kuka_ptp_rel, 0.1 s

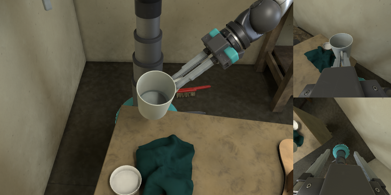R joints 103 16 -85 89 102 -98 74, 400 13 1177, 0 0 -100, 0 -100 0, 80. L joints 89 129 -110 123 130 -30 -44, 278 395 1070, 75 -33 -57, -20 -94 29, 8. Torso joints 354. Camera 634 668 1473, -47 -51 -72, -73 68 0

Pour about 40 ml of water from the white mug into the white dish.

R: PTP_REL {A1 0.01, A2 0.03, A3 0.01, A4 0.07, A5 0.01, A6 0.00, A7 0.04}
L: PTP_REL {A1 -5.93, A2 -3.70, A3 3.88, A4 0.76, A5 -1.95, A6 5.57, A7 8.45}
L: GRIP(0.3)
